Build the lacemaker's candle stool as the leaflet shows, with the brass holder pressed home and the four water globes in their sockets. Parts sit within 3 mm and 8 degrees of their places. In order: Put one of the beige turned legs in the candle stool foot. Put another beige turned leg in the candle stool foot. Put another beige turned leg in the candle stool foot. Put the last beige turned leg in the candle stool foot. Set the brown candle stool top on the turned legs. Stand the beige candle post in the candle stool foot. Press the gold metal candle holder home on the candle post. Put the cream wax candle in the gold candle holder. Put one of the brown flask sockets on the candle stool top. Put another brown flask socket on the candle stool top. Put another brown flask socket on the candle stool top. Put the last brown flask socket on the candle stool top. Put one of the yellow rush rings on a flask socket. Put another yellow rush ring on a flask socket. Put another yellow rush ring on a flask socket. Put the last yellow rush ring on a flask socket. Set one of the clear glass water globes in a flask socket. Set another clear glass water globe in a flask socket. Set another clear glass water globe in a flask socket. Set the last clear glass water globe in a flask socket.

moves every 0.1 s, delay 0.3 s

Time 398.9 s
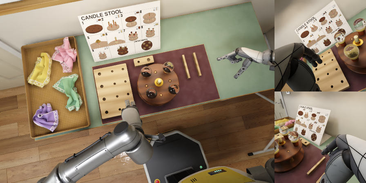C580 R610712318454582465439500579071t509490633i517608636m507547580r489543571e711688259 L496700258500600501531501405081t511498634i525400635m507400635r489457571e428655189

R501499499 L499499498
hold
R500499499
hold
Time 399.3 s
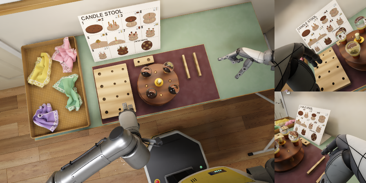C580 R611712318454582465439500579071t509490633i517608636m507547580r489543571e711688258 L494700255500600501531501405081t511498634i525400635m507400635r489457571e428654184

hold
hold
hold
hold
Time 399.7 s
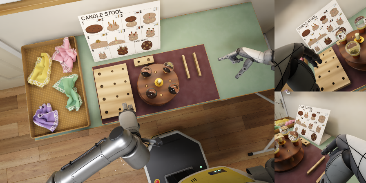C580 R611712318454582465439500579071t509490633i517608636m507547580r489543571e711688258 L494700255500600501531501405081t511498634i525400635m507400635r489457571e428654184

hold
hold
hold
hold
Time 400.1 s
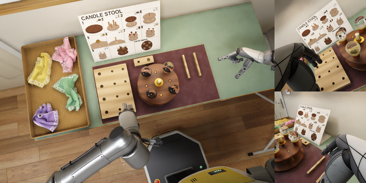C580 R611712318454582465439500579071t509490633i517608636m507547580r489543571e711688258 L494700255500600501531501405081t511498634i525400635m507400635r489457571e428654184

done
